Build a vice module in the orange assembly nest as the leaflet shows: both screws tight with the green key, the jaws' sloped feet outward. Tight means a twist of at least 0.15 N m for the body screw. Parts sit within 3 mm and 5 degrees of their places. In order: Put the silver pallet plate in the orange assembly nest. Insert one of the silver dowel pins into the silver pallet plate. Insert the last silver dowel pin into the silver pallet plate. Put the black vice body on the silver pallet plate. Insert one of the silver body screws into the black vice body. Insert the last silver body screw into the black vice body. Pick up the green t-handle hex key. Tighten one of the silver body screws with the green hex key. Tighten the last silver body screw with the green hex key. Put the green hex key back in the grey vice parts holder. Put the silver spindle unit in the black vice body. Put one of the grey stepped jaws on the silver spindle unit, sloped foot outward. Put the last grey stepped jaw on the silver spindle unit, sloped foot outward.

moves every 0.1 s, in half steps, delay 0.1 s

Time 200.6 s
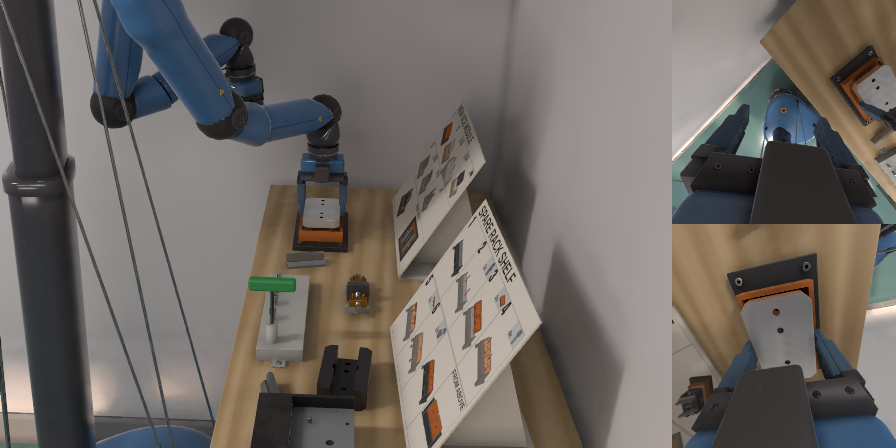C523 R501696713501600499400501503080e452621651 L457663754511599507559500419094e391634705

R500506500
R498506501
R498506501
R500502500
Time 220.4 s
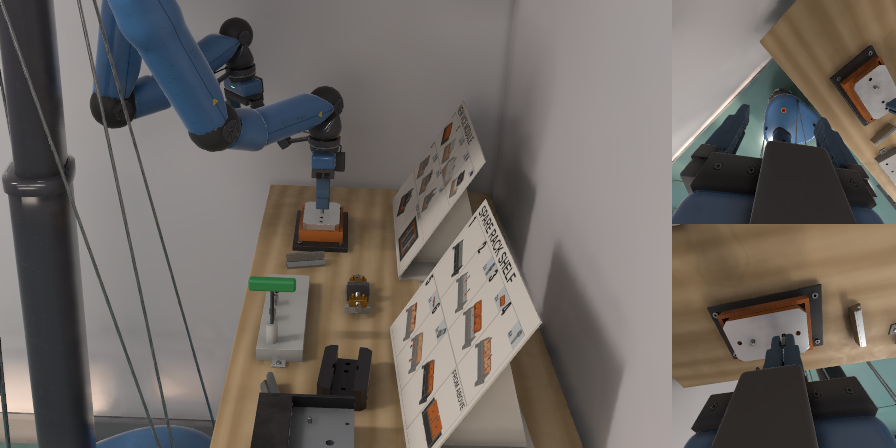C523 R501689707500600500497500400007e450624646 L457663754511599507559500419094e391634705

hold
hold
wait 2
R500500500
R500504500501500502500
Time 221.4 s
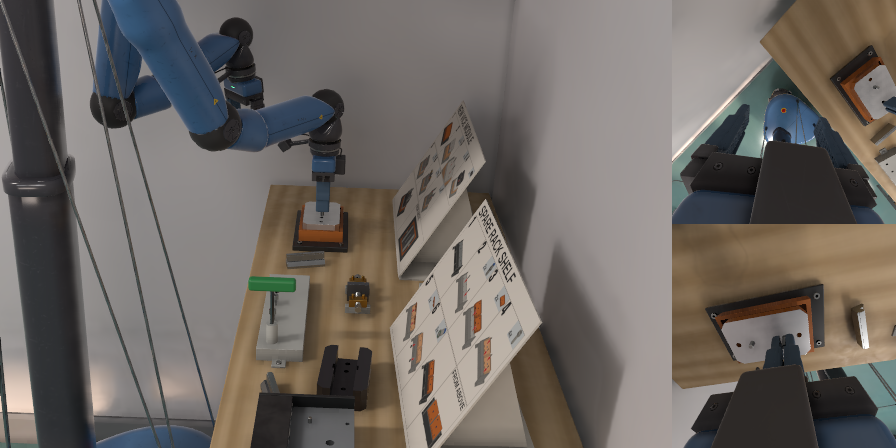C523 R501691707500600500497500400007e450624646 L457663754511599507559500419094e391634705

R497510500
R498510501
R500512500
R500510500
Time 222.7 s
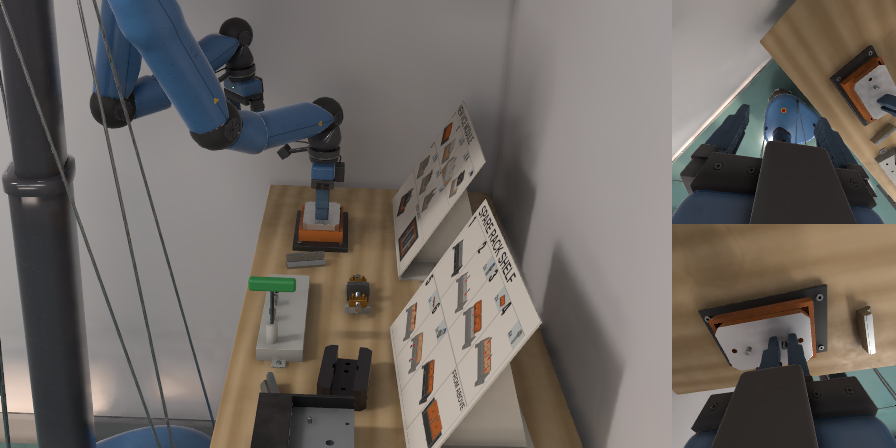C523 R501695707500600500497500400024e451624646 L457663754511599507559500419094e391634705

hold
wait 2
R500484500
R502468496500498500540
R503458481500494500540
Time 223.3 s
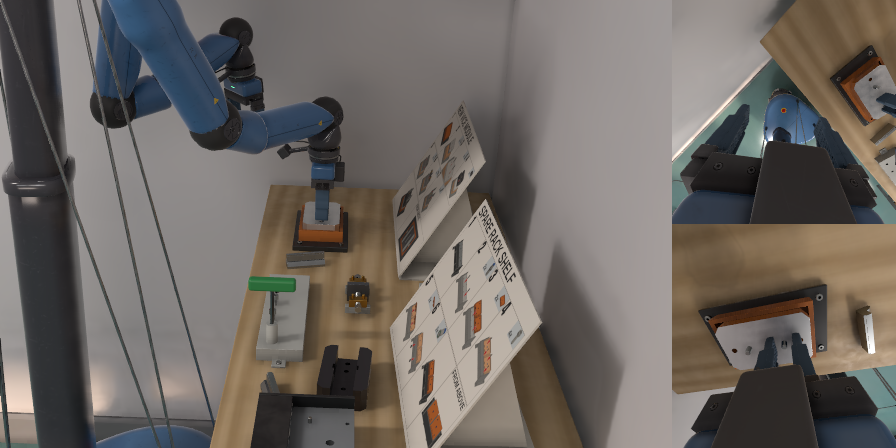C523 R501694707500600500497500400024e450624646 L457663754511599507559500419094e391634705

R503458459500486500540
R507470429500476500540
R510484405498470501540
R512496392498466501540
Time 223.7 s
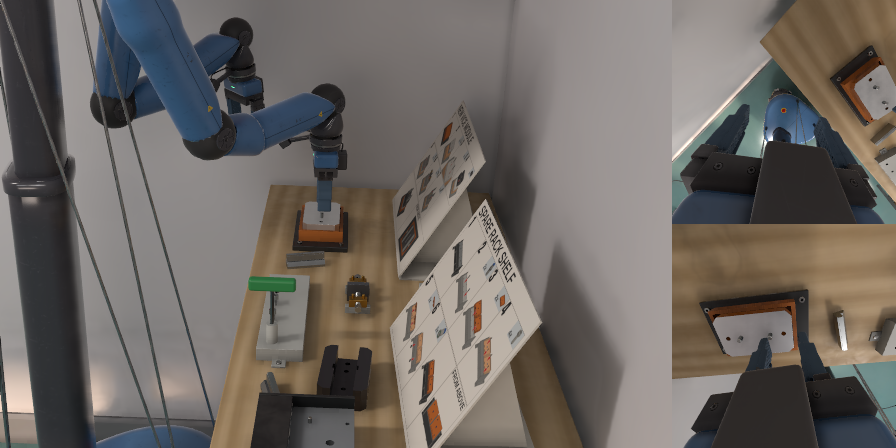C523 R502686698500600501508501400047e448628639 L457663754511599507559500419094e391634705

R514502390500464500532
R512504392500464500500
R512504392498464501500
R512504392497464500500
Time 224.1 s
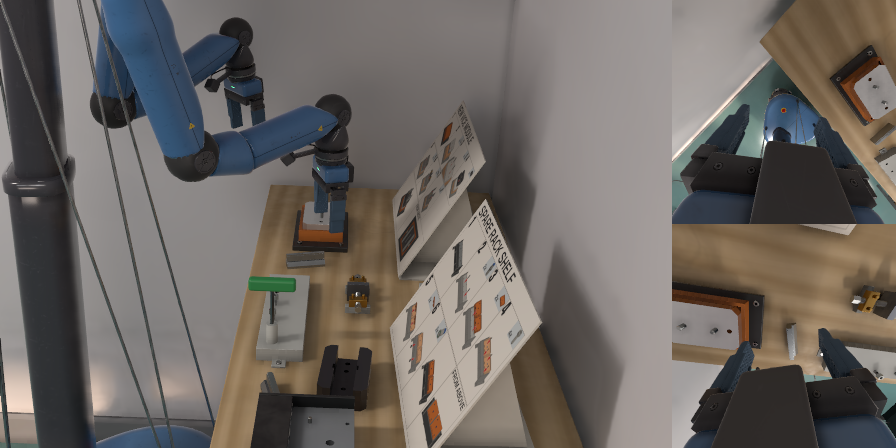C523 R505685674499600501534501406094e441633626 L457663754511599507559500419094e391634705

R512504392497464500500
R512504392499464498500
R512504392499464498500
R512504392497464500500
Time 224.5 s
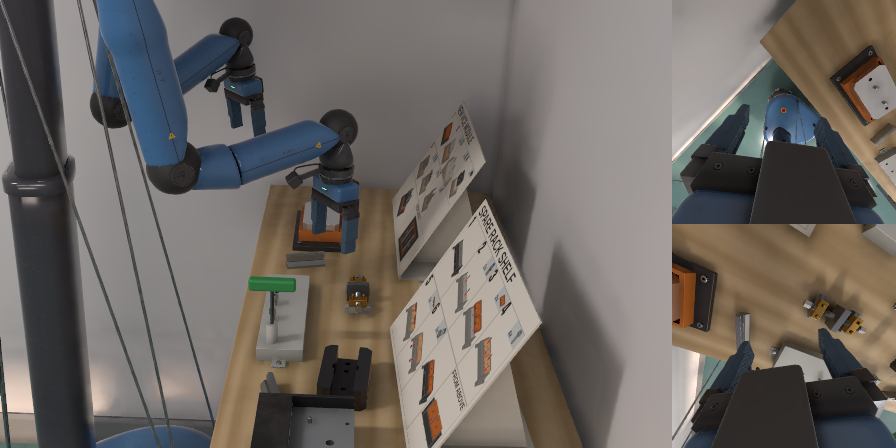C523 R507686648500600501561501421094e434636616 L457663754511599507559500419094e391634705

R514504390498464501500
R514504390500464500500
R512504392499464498500
R512504392497464500500
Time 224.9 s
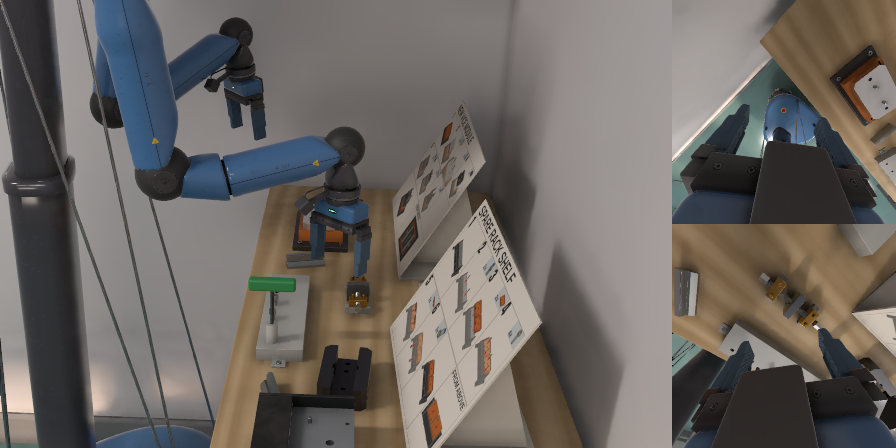C523 R510687624499600501580501440094e431636612 L457663754511599507559500419094e391634705

R514502390497464500500
R514502390497464500500
R514504390499464498500
R513504389499464498500
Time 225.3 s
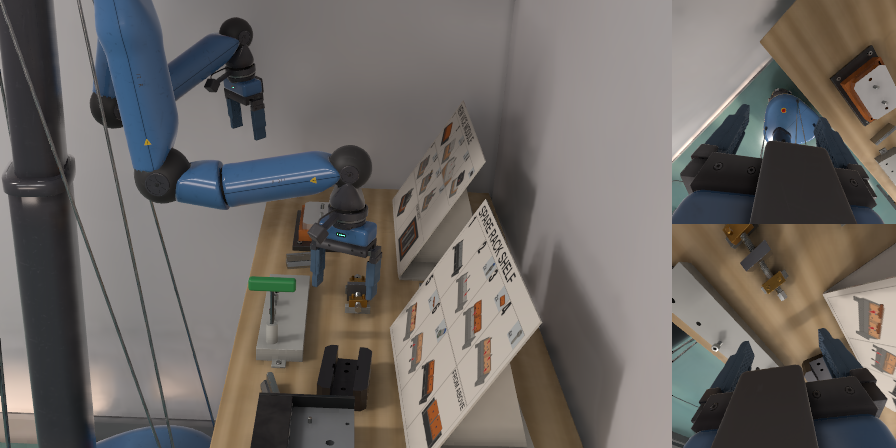C523 R512687600500600500594500465094e434636608 L457663754511599507559500419094e391634705

R511502390497466500500
R508502392497474500500
R503502393498480501500
R497504402498488501500
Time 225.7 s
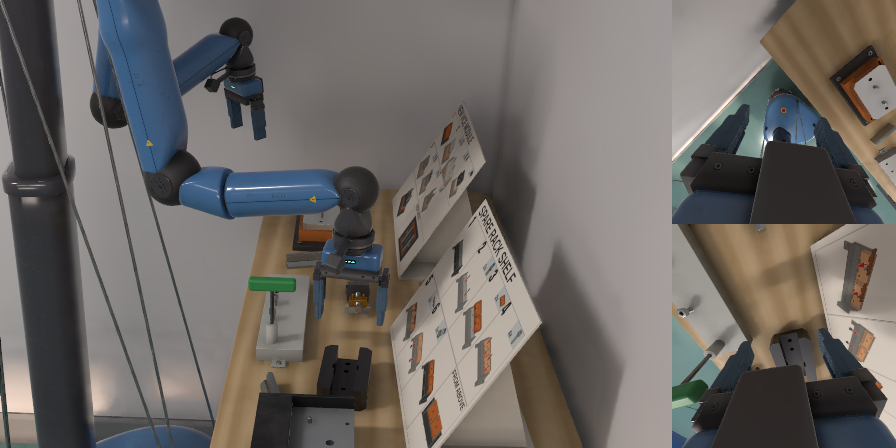C523 R514688577500600500599500486094e440634603 L457663754511599507559500419094e391634705

R496508417
R497514446
R498516470
R499512488
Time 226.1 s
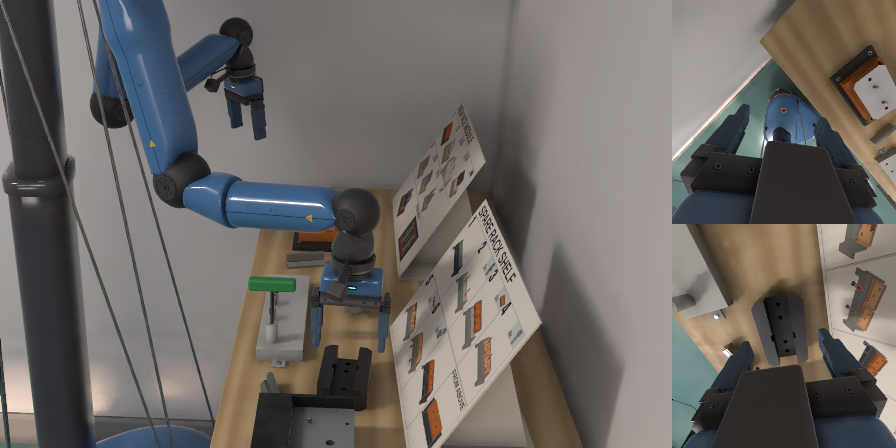C523 R513690562500600500600500490094e443633599 L457663754511599507559500419094e391634705

R500506497
R500502500
hold
hold
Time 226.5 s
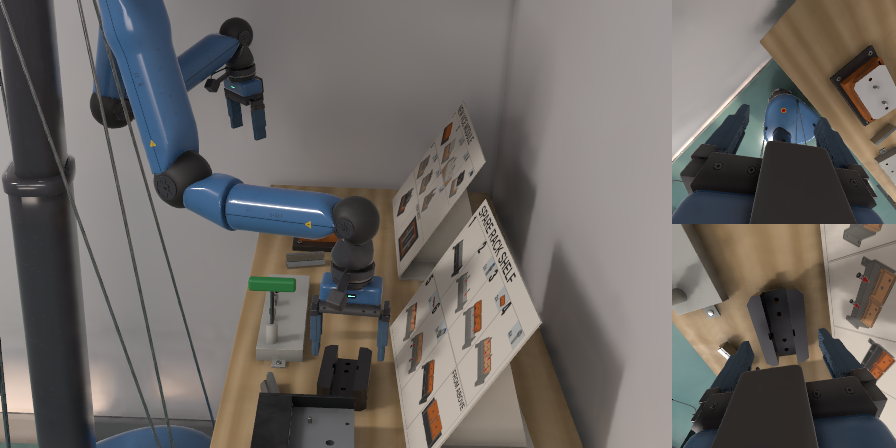C523 R513692560500600500599500490094e443633599 L457663754511599507559500419094e391634705

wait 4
R498512501
R496526501502502499500
R494534502
R496536501
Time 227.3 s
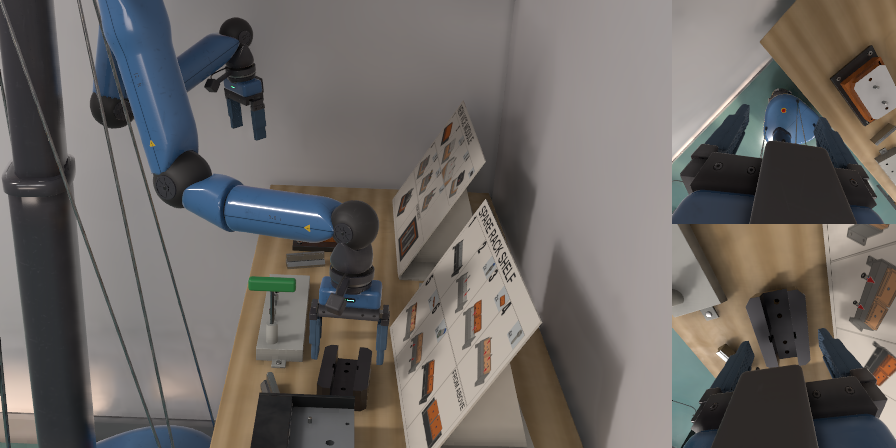C523 R513695561500600500599500489094e443633599 L457663754511599507559500419094e391634705

R498532501
R500522500
R500512500
R500506500
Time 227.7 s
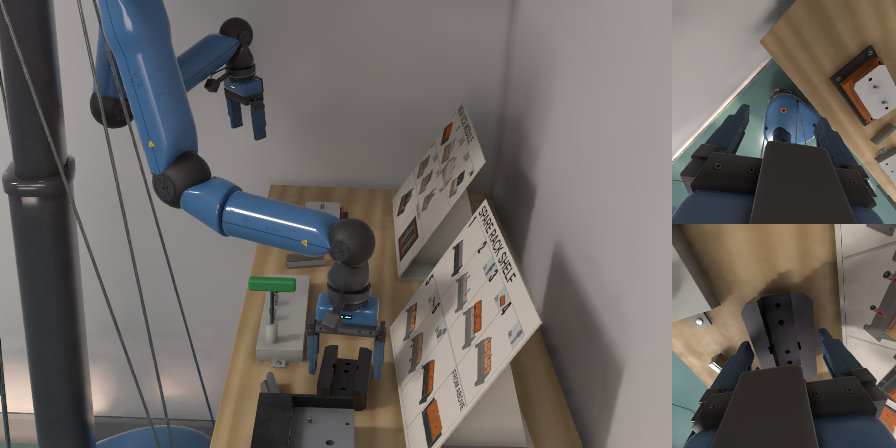C523 R512702561500600500599500489094e442633599 L457663754511599507559500419094e391634705

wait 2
R500500500500500500460
R500500500500500500460
R500500500500500500460
hold
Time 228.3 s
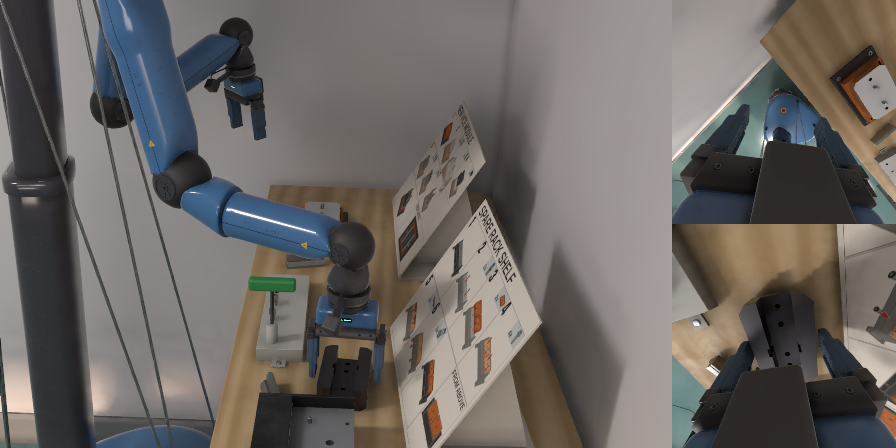C523 R512703561500600500599500489094e443633599 L457663754511599507559500419094e391634705

hold
R500498500500500500460
R500498500500500500490
R500498500500500500490
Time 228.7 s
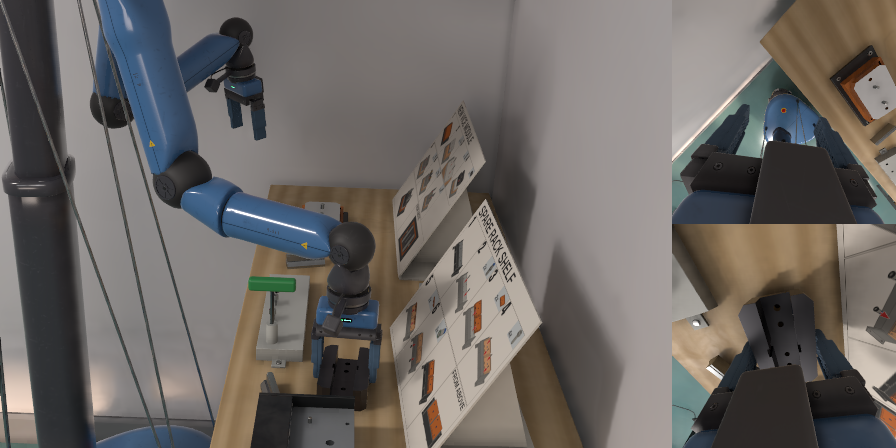C523 R512703561500600500599500489080e443633599 L457663754511599507559500419094e391634705

R500498500500500500490
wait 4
R500492500
R500486500
R500478500
R500472500
R500474500
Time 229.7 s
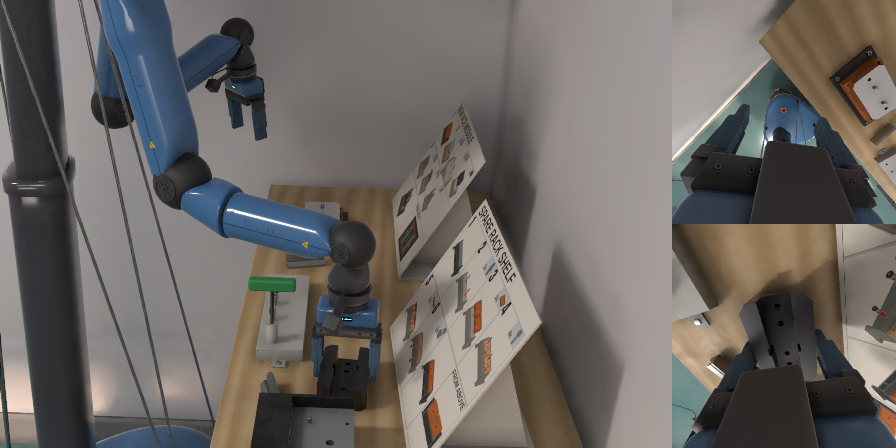C523 R512701561500600500599500489080e442634599 L457663753510599508559500419094e391635705

R498478501
hold
hold
hold
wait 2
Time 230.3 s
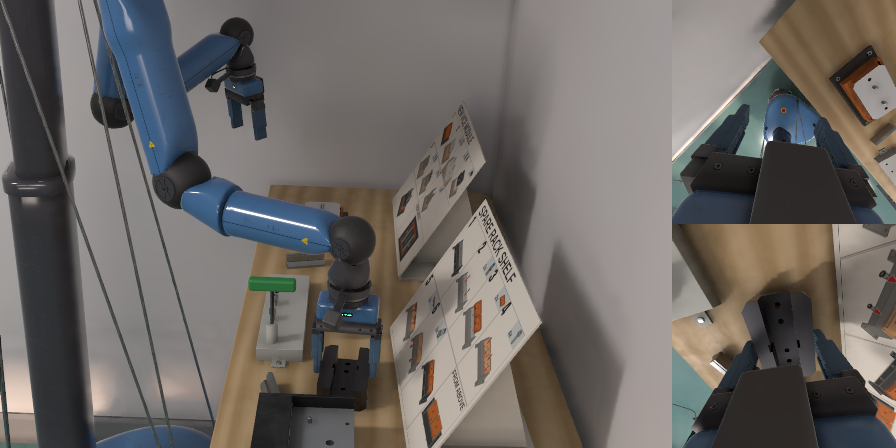C523 R512700561500600500599500489080e442633599 L457663753511599508559500419094e391634705

hold
hold
hold
R498498501
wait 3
R500500500
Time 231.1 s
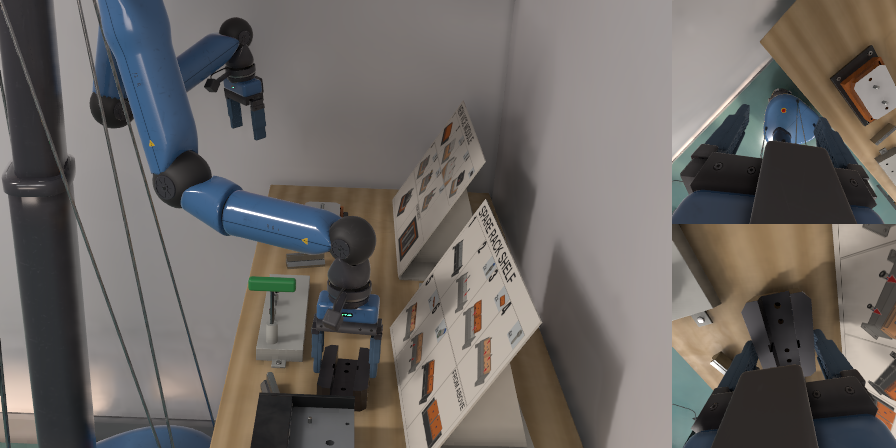C523 R512700561500600500599500489080e443633599 L457663754511599507559500419094e390634705

hold
hold
hold
R500500500500500500514
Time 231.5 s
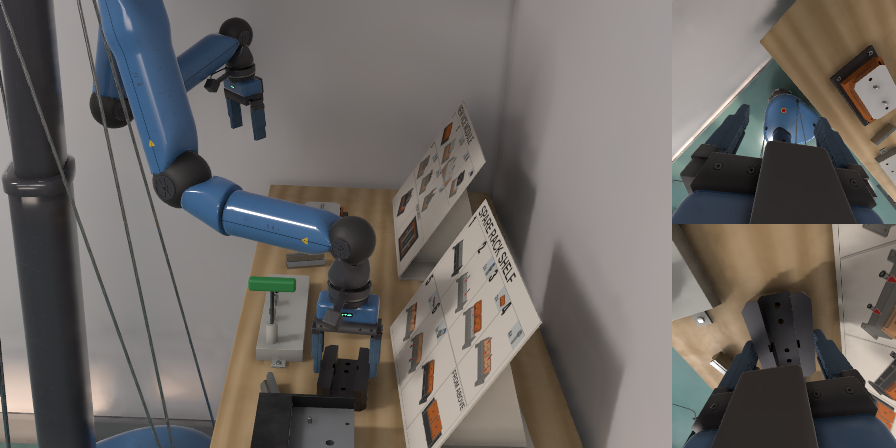C523 R512700561500600500599500489080e443633598 L456663754511599507559500419094e390634705

hold
hold
hold
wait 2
R500498500 L500498497
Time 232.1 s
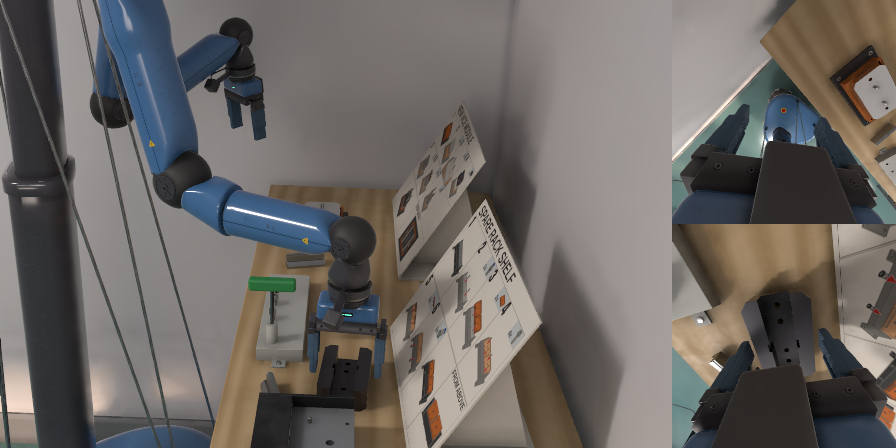C523 R512700561500600500599500489094e443633598 L457663754511599507559500419094e391634705

R498490501 L506498488500506500500
R498478501 L514500475502514499500
R498464501 L530502455500526497500
R501450504502500499500 L542502434502538496500
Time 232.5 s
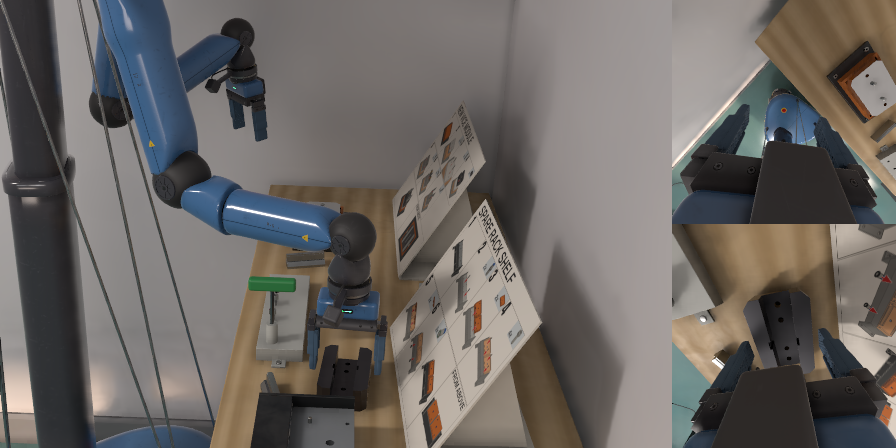C523 R512698561500600500599500489094e442633599 L458663751511599508555500416094e389634706

R503444518506500498500 L552502420501548494500
R506446533512500499500 L557502411501552494500
R505452543514500500500 L559502410501552494500
R507458544517500500500 L557502411498552494500
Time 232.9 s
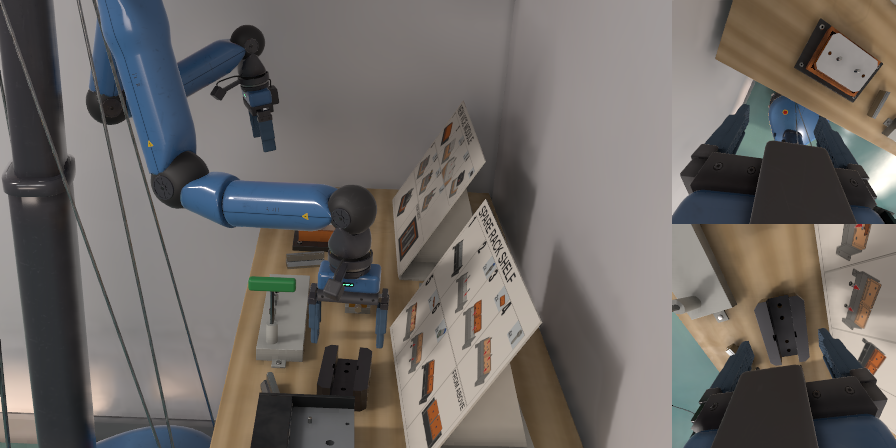C523 R513686565501600505599499489094e442634599 L469664734516599505524500403094e387634712

R506468540514500500500 L548500422498544494500
R505476528512500499500 L538500439499534496500
R503484518509500499500 L525500458498524497500
R502490510 L516500474499516498500
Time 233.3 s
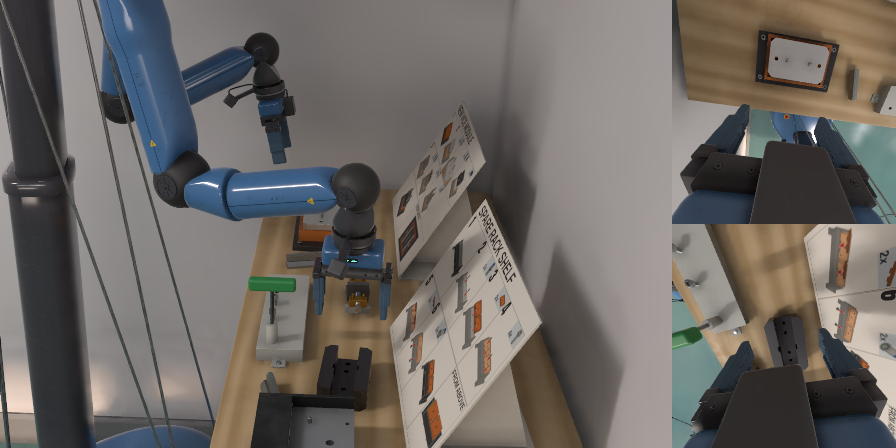C523 R514679573502599515599500489094e443633600 L479664718520598499492501400094e393636717

R500496507503500500500 L508500487499508498500
R500498503 L504500495
R500498500 L502500499
hold
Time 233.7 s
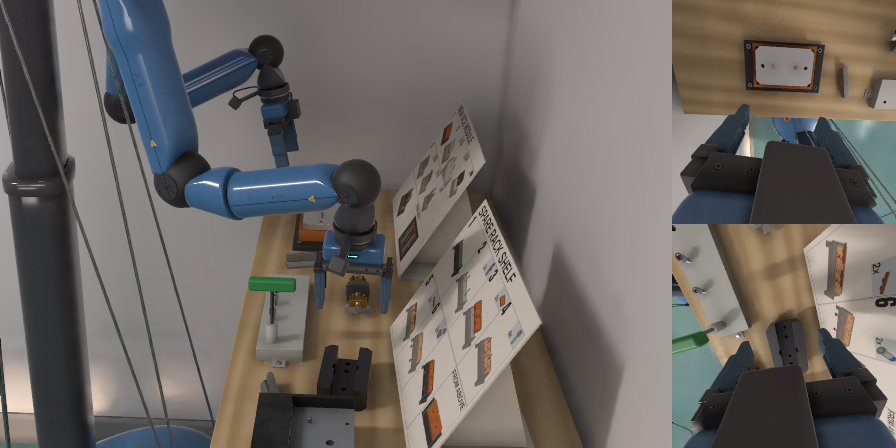C523 R514678574502598517599500489094e443633599 L482664714521598497484500401094e395636717

hold
hold
B500495497
B499486491
B499475485
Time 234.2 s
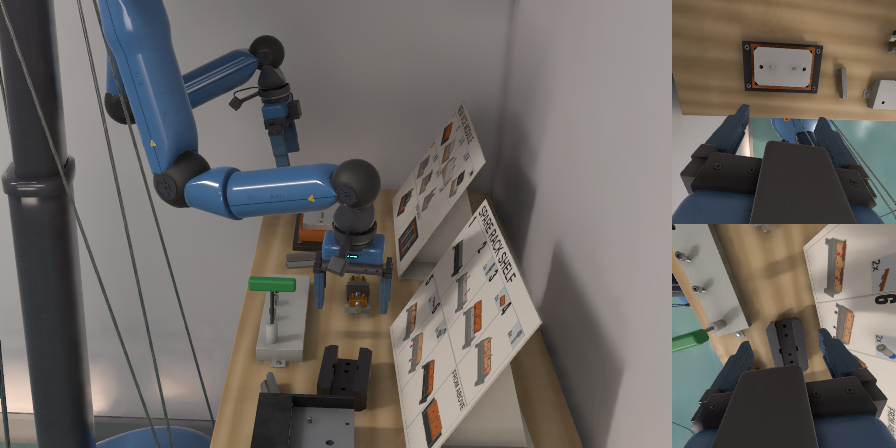C523 R514677571502599517599500488094e442633596 L482664711521598496483499401094e396636715

B498467479
B498460475
B497454471
B497451469
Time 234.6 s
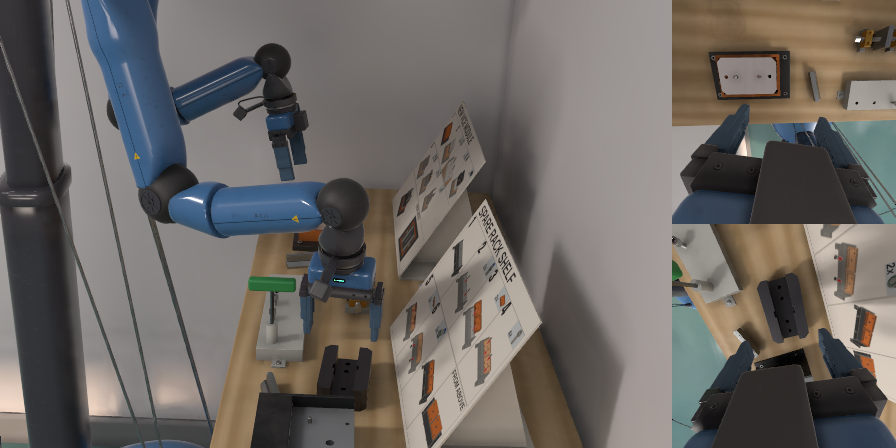C523 R508678545503599517598500480094e438633576 L487664687521598495476500403094e401636698

B497451469
B497453470
B497455471
B498460474
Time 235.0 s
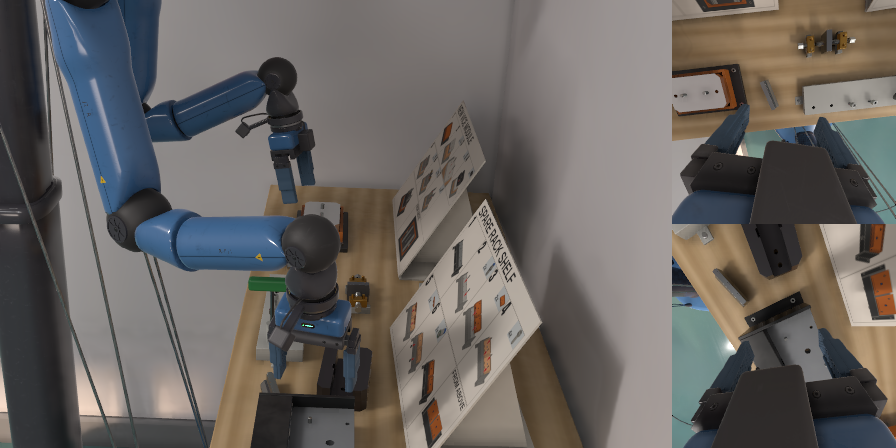C523 R497678513505598517596500471094e431633551 L490664657520598493467500406094e405636676

B499468479
B499477485
B499486491
hold
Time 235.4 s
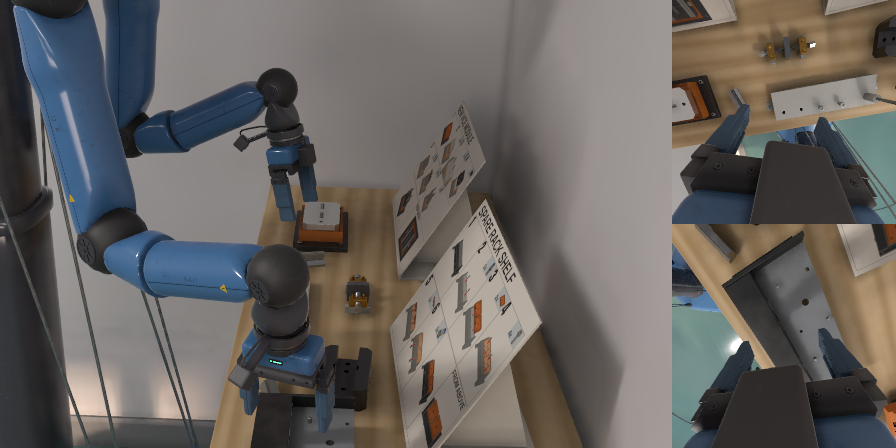C523 R491678497506598517594500467094e427633540 L490664640520598493463500407094e407636665

hold
hold
hold
hold
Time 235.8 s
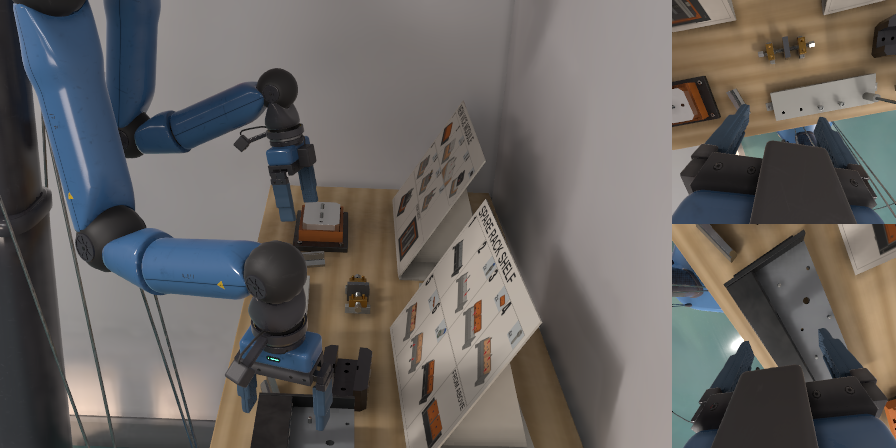C523 R491677498506599516594500467094e427633538 L491664642520598492462500407094e407636664

hold
hold
hold
hold
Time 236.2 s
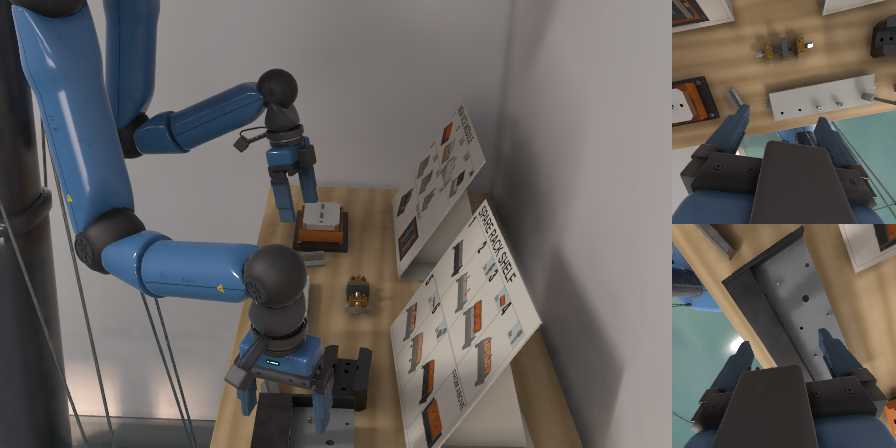C523 R491678497506598516594500467094e427633538 L491664640520598492462500407094e407636664

hold
R504500509 L505504489500508500500
R508502521500498500500 L511508473499516498500
R515504539500494500500 L523514452498530497500
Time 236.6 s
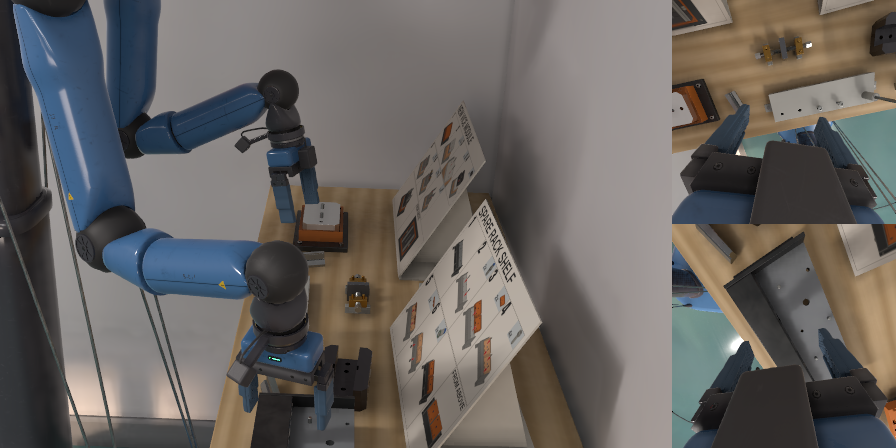C523 R491678499506599516594500467094e427633539 L491665640520598491459500409094e407636664

R521506558500492500500 L532520434498546497500
R526506572500492500500 L540526418497558495500
R529506580500490500500 L543530409494564495500
R529506580502490499500 L546532405494566495500
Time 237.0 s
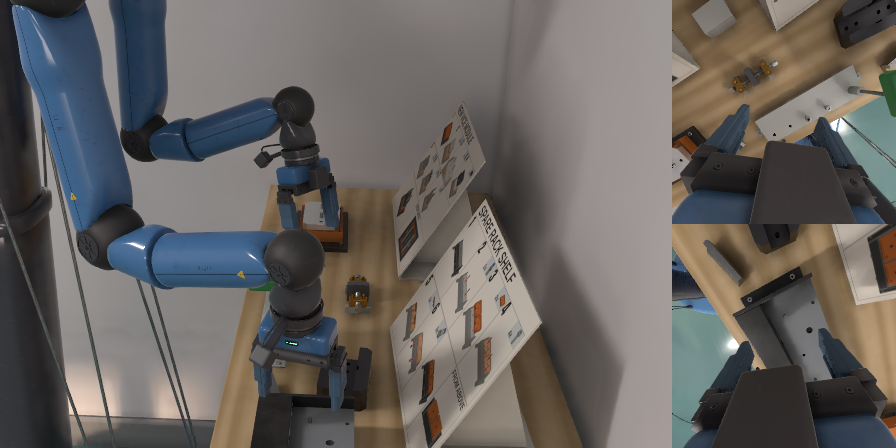C523 R496679512505599516596500472094e426634543 L499670624517597482429500430094e415637662

R529508580502490499500 L544530403494568495500
R531508579500490500500 L543530401493568497500
R529508577500490500500 L543530401492566499500
R529510580502490499500 L539528399492562499500
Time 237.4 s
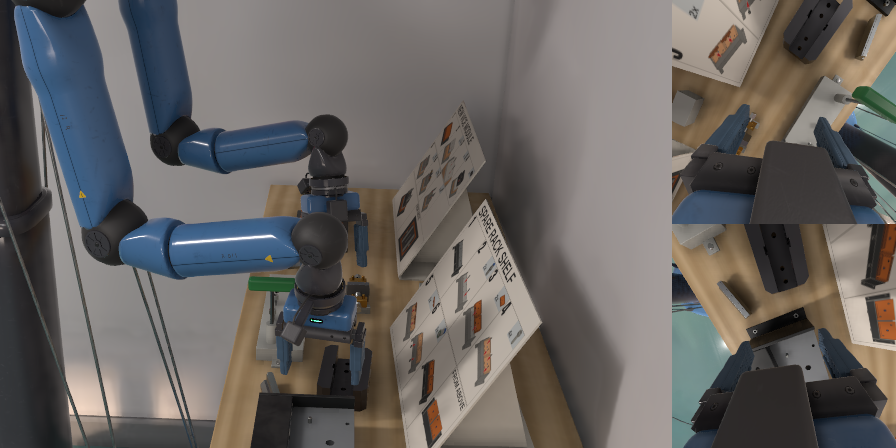C523 R503681530503599516598500480094e426634547 L508677602507595471403499474094e431636655

R528512578502490499500 L533524401493556497500
R526518572502492499500 L519516401494538499500
R522526563502494499500 L505512406497520500500
R517530545502494499500 L497520422
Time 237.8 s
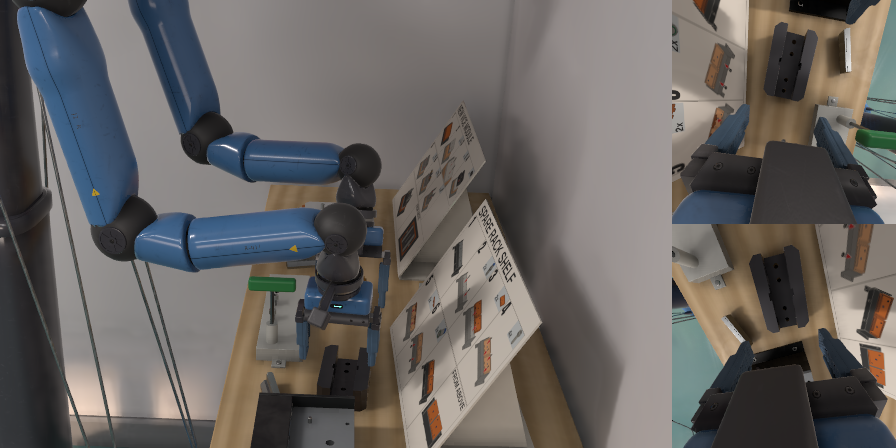C523 R510685548502599517599500487094e429634551 L514683578496594466401499510094e449629641

R508530526 L493532441
R504524512 L494536467
R501516504500500500500 L499530488
R501508502 L502518499
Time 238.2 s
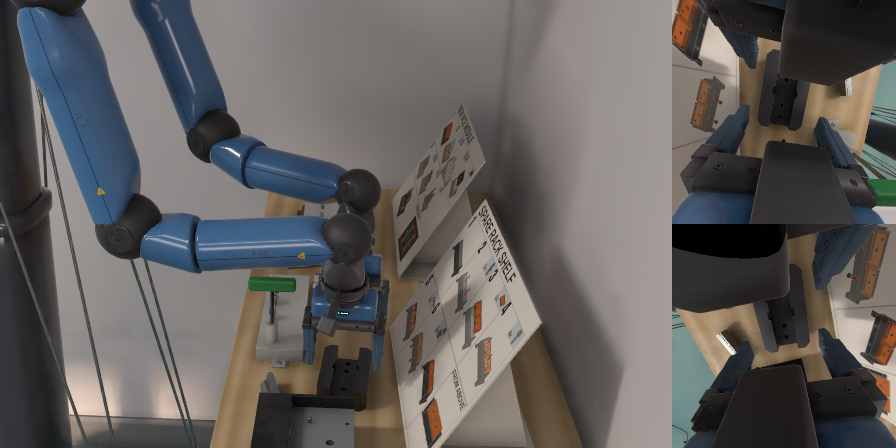C523 R511690552502598517599500489094e430634551 L513689570496594467401500511094e451627637

L500508500
R500500500
L498500501
hold
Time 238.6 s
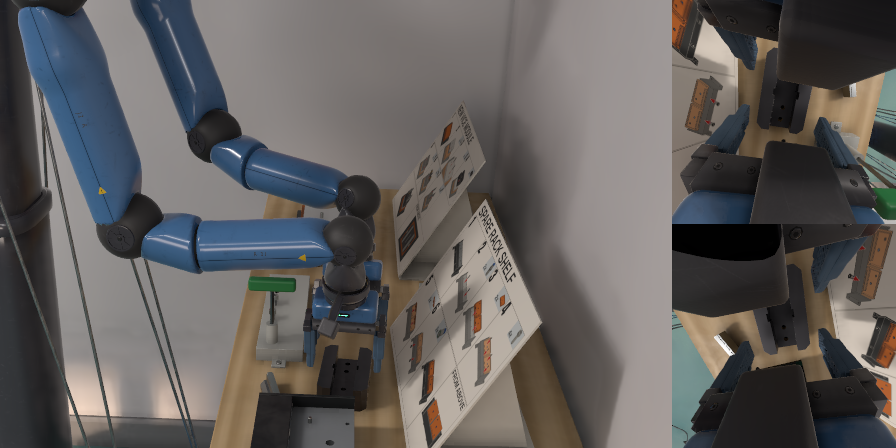C523 R511691552502599517599500489094e431634551 L513691570496594466401500510094e451627637

hold
hold
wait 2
R499512498 L500512500500502500500
R498524497 L502524499
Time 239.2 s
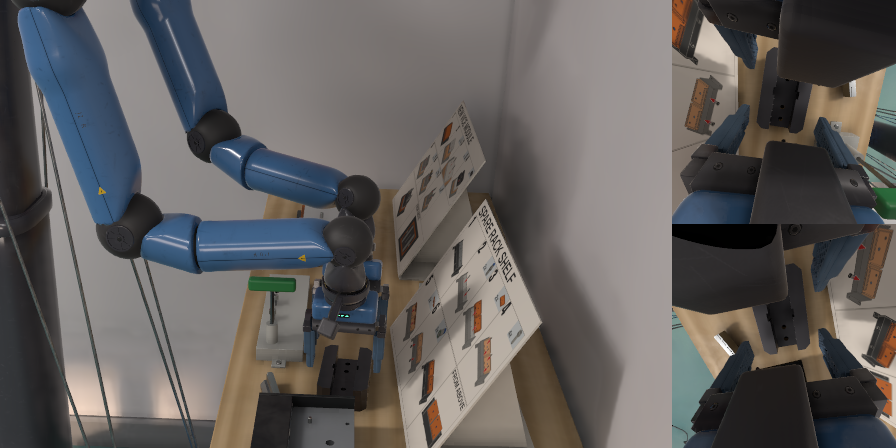C523 R511692552502599517599500489094e431634551 L513691570496594466401500511094e451627637

R499532498 L503532500
R502536499500498500500 L503536500
R500538500 L500538500
R500536500 L500536500
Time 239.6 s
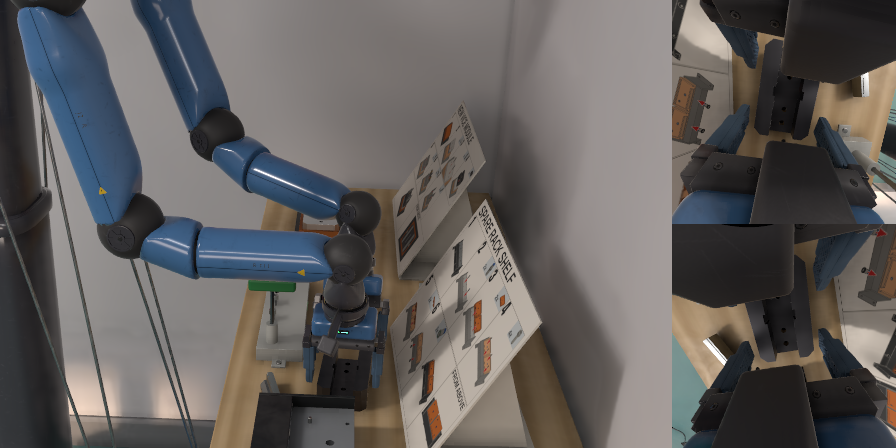C523 R511700551502598517599500490094e431634551 L513700570496594466401500511094e453626636

R500530500 L500528500
R499522498 L500520500
R499512498 L498512501
R500504500 L498506501
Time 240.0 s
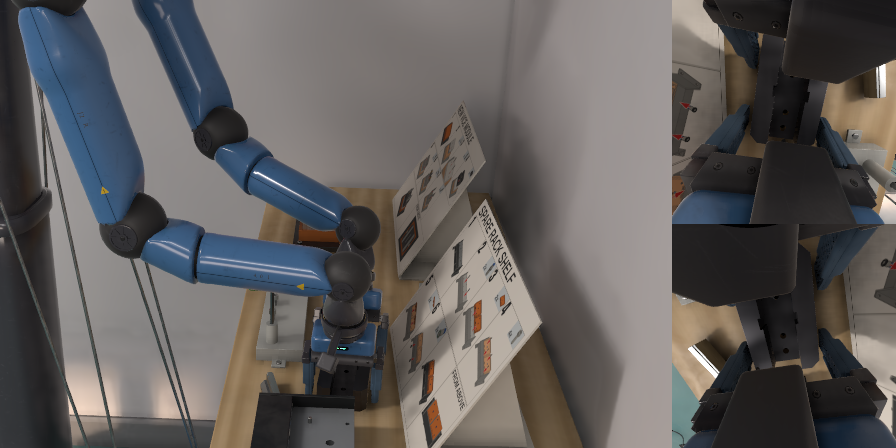C523 R511705551502598517599500490094e432633551 L514705570496594466401500511094e454625635

hold
hold
R500500500500500500460 L500498500499500498460
R500500500500500500460 L500498500500500500460
